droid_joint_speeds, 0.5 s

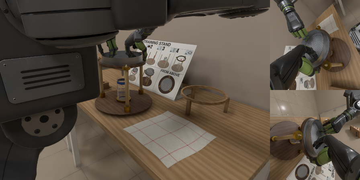R joints 94 5 -95 93 86 -39 -33, 426 196 237, 46 21 -87, -41 91 0, 37, tips 15 21 125, 24 73 126, 7 73 125, -10 40 66, -22 40 59. L joints 77 97 -74 123 108 -59 -49, 356 357 236, 17 15 -98, -41 91 7, 37, tips 15 -21 124, 24 -73 125, 6 -73 125, -10 -40 65, -22 -39 59. Torso joints 442. Base. Camera -21 -415 395, 53 76 -38, 82 -57 -1

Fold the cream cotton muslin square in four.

[0.07, 0.01, 0.09, -0.01, 0.11, -0.09, -0.05, 0.61, 0.000, 0.000, 0.000, 0.000, 0.000, 0.000, 0.000, 0.000, 0.000, 0.000, 0.000, 0.000, 0.001, -0.002, 0.003, 0.07, -0.01, 0.13, -0.02, 0.08, -0.17, 0.04, 0.61, 0.000, 0.000, 0.000, 0.000, 0.000, 0.000, 0.000, 0.000, 0.000, 0.000, 0.000, 0.000, 0.000, 0.000, 0.000, 0.000, 0.000, 0.000, 0.000]
